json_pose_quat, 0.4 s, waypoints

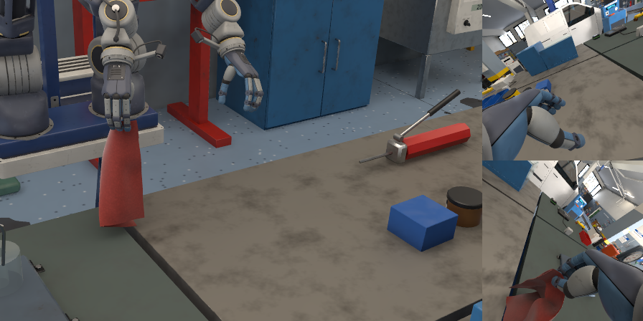R 685 -72 1131, 11 0 -99, 84 -53 9, 0, tips 14 37 102, 18 47 105, 3 45 104, -10 42 102. L 615 233 1095, 18 -36 -91, -94 -34 -5, 61, tips 13 -6 105, 18 -77 106, 3 -81 105, -10 -79 102. Camera 1868 -621 1720, -73 51 -45, 55 83 5
{"right": {"position": [0.685, -0.072, 1.131], "rotation": [0.025, 0.875, 0.482, 0.049], "gripper": 0.000, "thumb": [0.014, 0.037, 0.102], "index": [0.018, 0.047, 0.105], "middle": [0.003, 0.045, 0.104], "ring": [-0.010, 0.042, 0.102]}, "left": {"position": [0.615, 0.233, 1.095], "rotation": [0.097, 0.797, -0.568, 0.184], "gripper": 0.061, "thumb": [0.013, -0.006, 0.105], "index": [0.018, -0.077, 0.106], "middle": [0.003, -0.081, 0.105], "ring": [-0.010, -0.079, 0.102]}}

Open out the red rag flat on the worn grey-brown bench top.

{"right": {"position": [0.728, -0.012, 1.178], "rotation": [0.047, 0.881, 0.462, 0.094], "thumb": [0.015, 0.049, 0.097], "index": [0.017, 0.037, 0.101], "middle": [0.003, 0.043, 0.103], "ring": [-0.010, 0.041, 0.102]}, "left": {"position": [0.635, 0.202, 1.060], "rotation": [0.143, 0.820, -0.482, 0.273], "gripper": 0.056, "thumb": [0.013, -0.007, 0.105], "index": [0.018, -0.075, 0.105], "middle": [0.004, -0.075, 0.105], "ring": [-0.010, -0.074, 0.102]}}
